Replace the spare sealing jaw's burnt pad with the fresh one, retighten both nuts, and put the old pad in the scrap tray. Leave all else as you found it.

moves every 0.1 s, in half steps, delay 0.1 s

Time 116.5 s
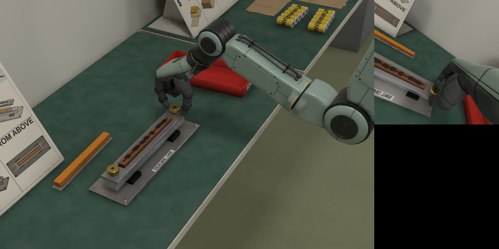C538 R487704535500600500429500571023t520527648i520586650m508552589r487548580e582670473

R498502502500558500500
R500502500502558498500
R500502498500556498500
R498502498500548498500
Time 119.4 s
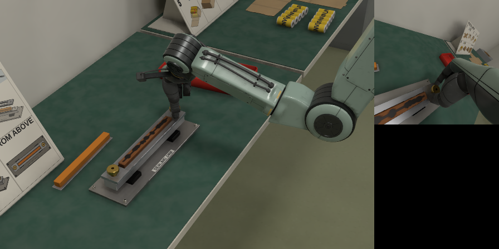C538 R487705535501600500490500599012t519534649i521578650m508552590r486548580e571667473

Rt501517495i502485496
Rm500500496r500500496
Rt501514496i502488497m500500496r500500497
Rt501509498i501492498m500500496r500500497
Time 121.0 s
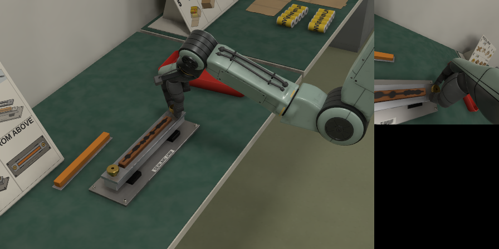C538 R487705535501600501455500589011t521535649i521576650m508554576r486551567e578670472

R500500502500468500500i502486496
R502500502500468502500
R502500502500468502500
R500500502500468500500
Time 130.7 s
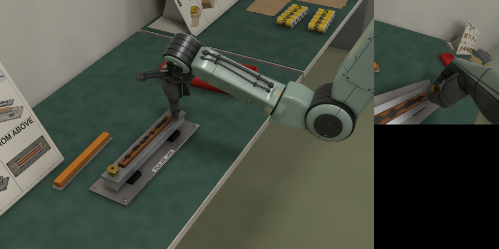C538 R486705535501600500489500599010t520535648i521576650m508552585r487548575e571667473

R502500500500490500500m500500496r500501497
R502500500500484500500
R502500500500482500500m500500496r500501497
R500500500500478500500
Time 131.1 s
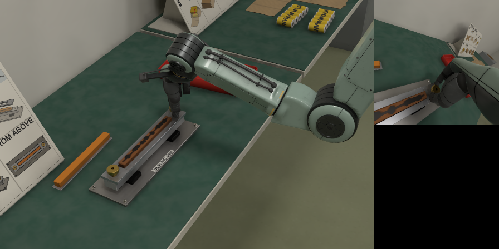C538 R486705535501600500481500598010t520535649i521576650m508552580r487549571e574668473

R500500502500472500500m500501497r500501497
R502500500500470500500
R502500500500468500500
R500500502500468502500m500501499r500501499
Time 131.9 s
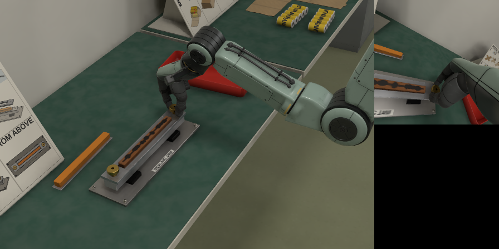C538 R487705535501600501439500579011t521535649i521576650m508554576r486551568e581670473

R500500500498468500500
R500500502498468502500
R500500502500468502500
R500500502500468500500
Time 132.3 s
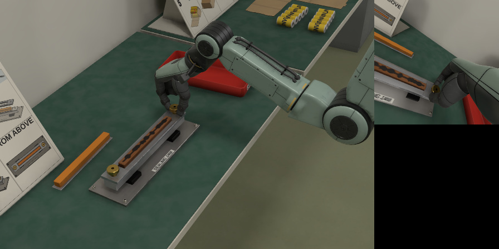C538 R487705535500600500422500562011t521535649i521576650m508554576r486551568e582670474

R500500502500468500500
R500500502500468500500
R500500502498468500500
R500500502498468500500
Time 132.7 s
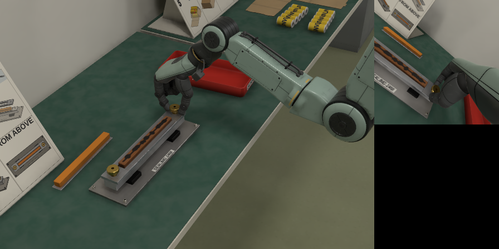C538 R487705535501600501409500541011t521535649i521576650m508554576r486551568e582670477

R500500502500468500500
R500500502500468500500
R500500502498468500500
R500500502498468500500t499515496i502485496
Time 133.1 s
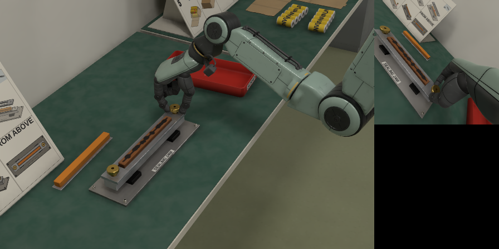C538 R487705535500600501402500518011t521535649i521576650m508554576r486551568e580669481

R500500502500468500500
R500498502500468500500
R500498502498468500500
R500498502498468500500
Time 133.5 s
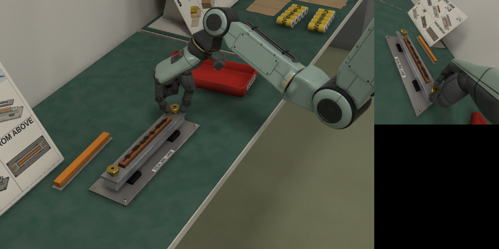C538 R487705535500600501400500493011t521535649i521576650m508554576r486551568e577667485

R500498502500468498500
R500498502500468498500
R500498502498470500500
R500498502498472500500
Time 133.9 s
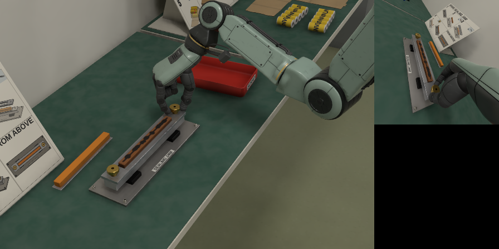C538 R487705535500600501405500469011t521535649i521576650m508554576r486551568e573664490

R500496502500474500500
R500496502500476498500
R498496502500482498500t498515496
R498496502500488500500
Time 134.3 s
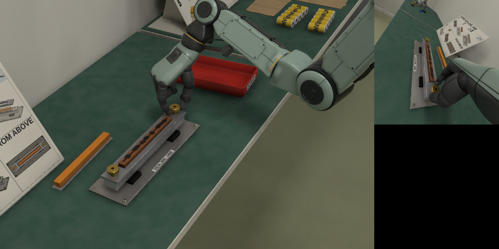C538 R487704535500600500412501452011t521536649i521576650m508554576r486551568e570661494

R500496502500492500500
hold
R500496502500498500500
hold
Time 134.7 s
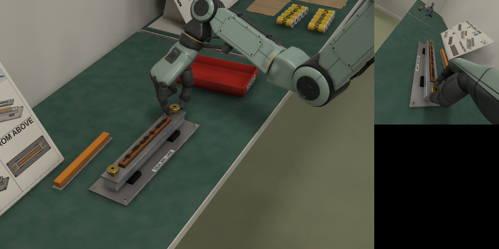C538 R487704535500600501415500447011t520536649i521576650m508554576r486551568e569661495

hold
hold
R500500500
hold
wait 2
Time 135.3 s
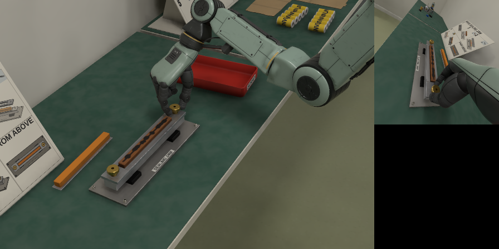C538 R487704535500600501415500447011t519536649i521576650m508554576r486551568e569661495

R500500500
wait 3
Rt500512497i502487496
Rt500504499i501495499
Rt500499500i500501500
hold
Ri500501500
Rt500499500
Rt500497500i500502500
Rt500493500i499507500m500499503r500499503
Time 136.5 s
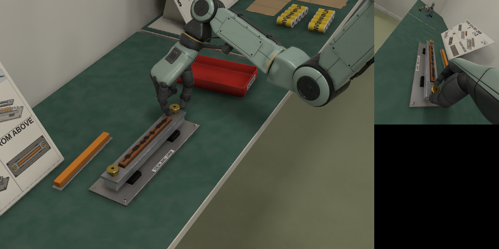C538 R487704535500600501415500447014t520533649i521578651m508554576r486551568e569661495

Rt500493500i498510499m500498508r500499506
Ri498511499m500498509r500499506
Rt500498500i498510500m500500507r500499507
Ri498509500m500501506r500499506
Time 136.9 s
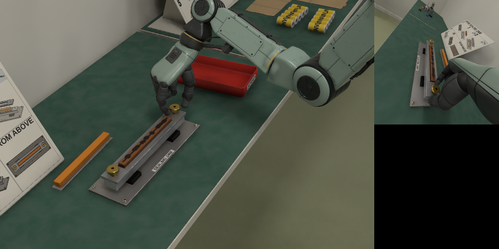C538 R488704535500600501415500447022t519526649i520583649m508552584r487550573e569661495

Rm500500503r500499505
R496500498500508500500i499506501m500500503
R496498500500516500500
R498498500500526500500t500501500i500499501
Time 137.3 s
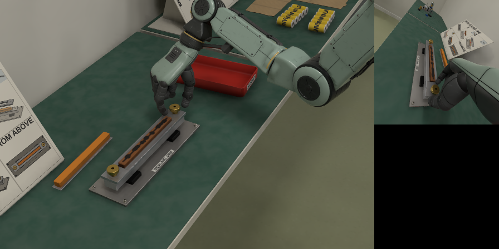C538 R487704535500600500413500451027t519526649i519591650m508552588r487549579e570662494

R500498500500536500500i500495500
R502498500500546500500i501495500
R500498500500554500500
R500500498502558500500i500498500
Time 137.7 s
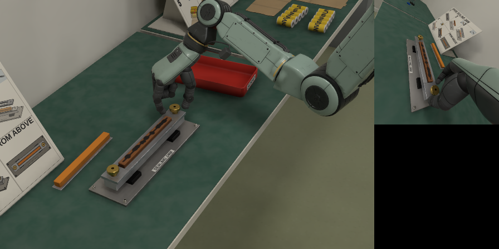C538 R487704535501600500402501479024t519527649i519587650m508552589r487549579e576666487

R500500498502558500500
R500500500502558500500
R500500500502558500500
R500500500502558500500
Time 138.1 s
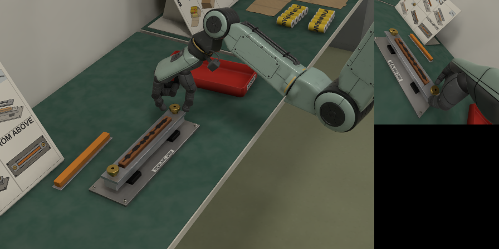C538 R487704535501600500403501524023t519527649i519586650m508552589r487549579e581669479

R500502498500558500500
R500502498500558500500
R500502500502556500500
R500500500502556500500
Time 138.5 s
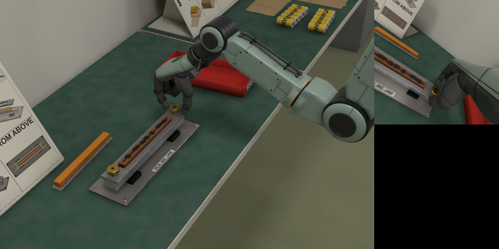C538 R487704535500600499423501564023t519527649i519586650m508552589r487549579e582670474

R500502500502558500500
R500502500502558498500
R498502500500558498500
R498502500500550498500
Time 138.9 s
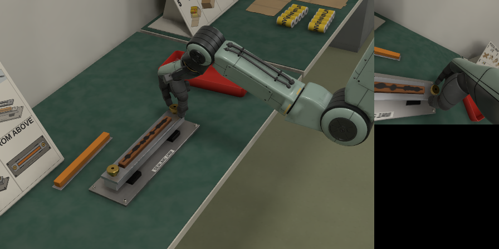C538 R487704535500600500458500591023t519527649i519586650m508552589r487549579e577669472

R498502498500542498500
R500500498500532500500
R500500500500522500500
R500500500500512498500
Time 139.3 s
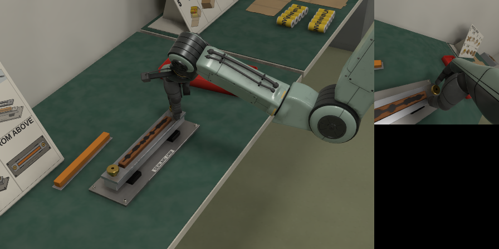C538 R487705535500600500486500599023t519527649i519586650m508552589r487549579e572668473

hold
hold
Rt500502500i500498500
Ri500497500
Rt501507499i501493499m500500499r500500499
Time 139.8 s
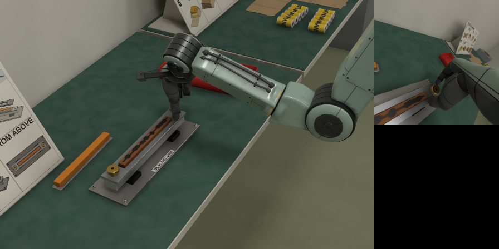C538 R487705535501600500490500599022t519528649i520585650m508552589r487549579e572667473

Rt500501500i500499500m499500501r500500501
Rt500505499i501495499m499500500r500500499
Rt500499500i500501500m500500501r500500501
Rt499503500i500496500
Rt499505501i500494501
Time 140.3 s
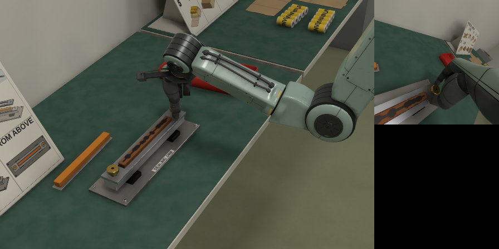C538 R487705535501600500490500599016t520532648i520581650m508552589r487549579e571667473

Rt500509500i501491500
Rt501505499i501495499m500500499r500500499
Rt501510497i501491497m500500497r500500496
Rt502514495i502487495m500500496
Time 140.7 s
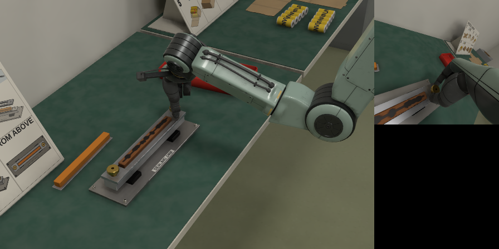C538 R487705535501600500490500599011t519535649i521577650m508552589r487549579e572667473

Rm500500496r500500496
Rt501516496i502485496m500500496r500500497
Rm500500496r500500497
Rm500500496r500500497
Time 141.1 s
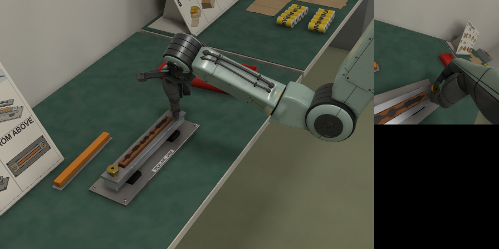C538 R487705535501600500490500599009t519536648i521577650m508552584r487549574e572667473

Rt502515496m500500496r500501497
hold
R500500500500496500500m500500496r500501497
R500500500500492500500
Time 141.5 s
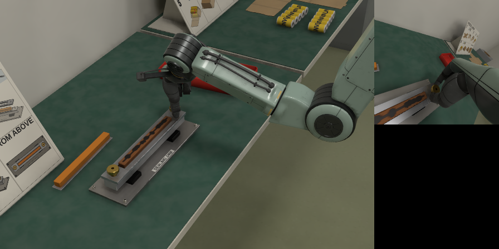C538 R487705535501600500489500599009t519536649i521577650m509552579r487550571e572668473

R500500502500488500500m500501498r500501497
R500500502500484500500
R500500500500478500500m500502499r500501498
R500500500500474500500
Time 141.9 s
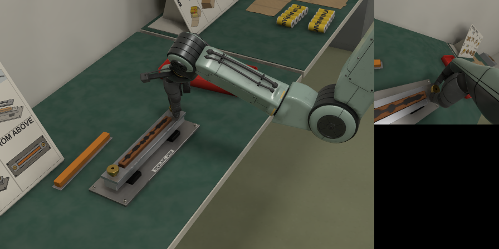C538 R487705535501600500478500598010t520536649i521577650m509553577r487551568e574668473

R500500502500472502500
R500500500500470502500
R500500500500468500500
R500500502500468500500
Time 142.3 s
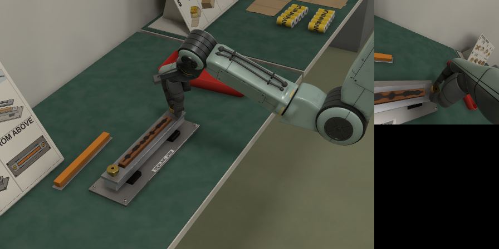C538 R487705535501600501457500590011t520536649i521577650m509554576r487551567e579670472

R500500500500468500500
R500500500500468500500
R500500500498468500500
R498500500498468502500
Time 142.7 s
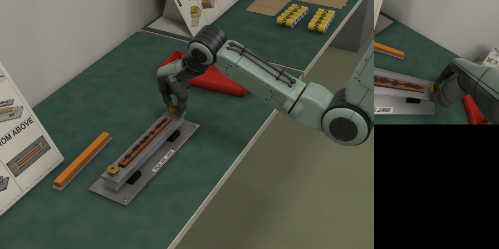C538 R487705535501600501436500577011t520536649i521576650m509554576r487551567e581670473

R498500500500468502500
R500500500500468500500
R500502502500470500500
R498502502498470500500
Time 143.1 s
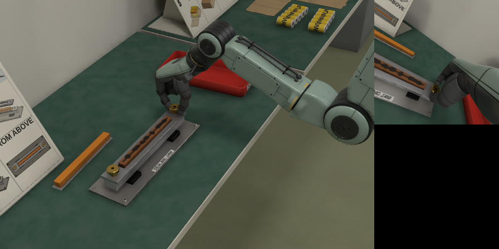C538 R487705535501600501419500559011t520536649i521576650m509554576r487551567e582670474

R500500502498468500500
R500500500500468500500
R500500500500468500500
R500500500498468500500t499516496
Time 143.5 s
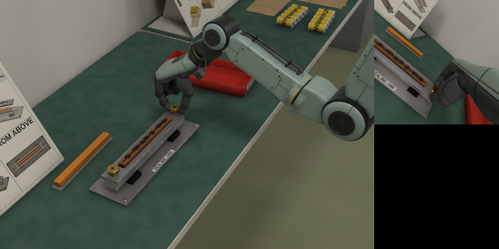C538 R487705535501600501407500538011t520536649i521576650m509554576r487551567e582670477

R500500502498468500500
R500500502500468500500
R500500500500470500500
R500500500498470500500
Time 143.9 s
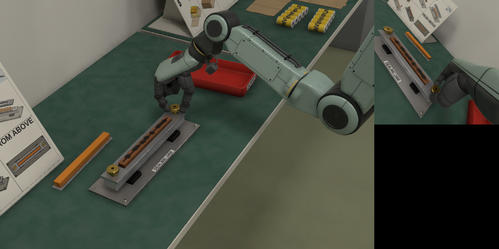C538 R487705535500600501401500514011t519536649i521576650m509554576r487551567e580668481

R500500502498468500500
R500498502500468500500
R500498502500468500500
R500498502500468500500
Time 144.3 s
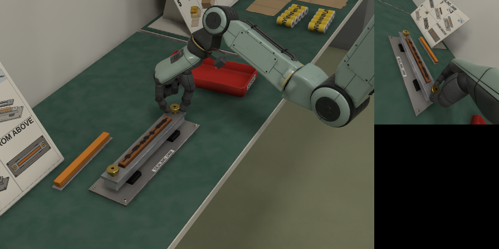C538 R487704535500600501401500489011t519536649i521576650m509554576r487551567e576666486

R500498502500470500500
R500498502500470498500
R500498500498470498500
R500498500498472500500
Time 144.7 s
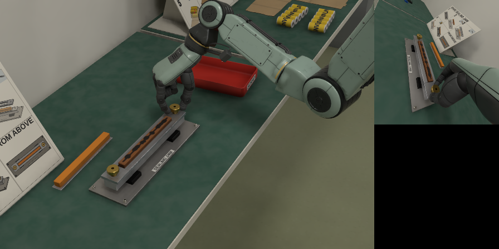C538 R487704535500600501406501466010t519536649i521577650m509554576r487551567e572663491

R500498502500476500500
R500498500500480500500
R500498500500486500500
R498498500500490498500
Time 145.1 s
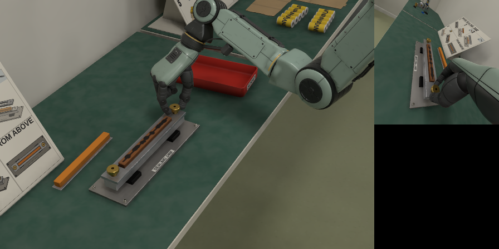C538 R487704535500600500413500450010t519536649i521577650m509554576r487551567e570661495

hold
R500498500500498500500
hold
hold
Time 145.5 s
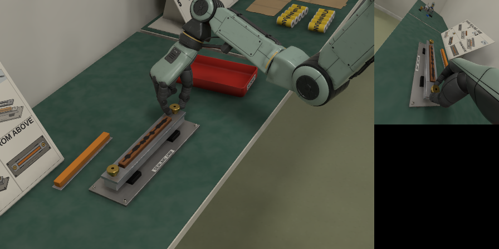C538 R487704535500600501415501447012t519535649i520577650m509554576r487551567e569661495

hold
Rt501509498i501492498
Rt500501500i500499500
Rt500499500i500501500
hold
Rt500499500i500501500
hold
Rt500496500i499504500
Rt500492499i499507499m500498504r500498505
Rt500493499m500499507r500498506
Rm499500507r500499506
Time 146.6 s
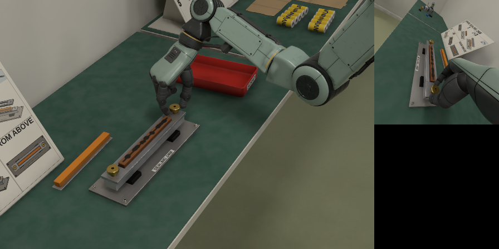C538 R487704535500600501415501447021t519529649i520583650m509553578r487550569e569661495

Rm499500507r500499507
R500500500t501500500m500500503r500499506
R500500500500504500500i500501501m500500503r500499505
R500500500500512500500i500501501m500500503
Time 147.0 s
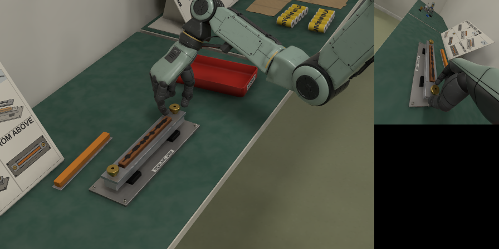C538 R487704535500600501415501447024t519526648i520586649m508553585r487548578e569661495

R500500500500522500500
R500498500500530500500i500499500m500500502r500500501
R500498500500540500500m500500502
R500500500500550500500
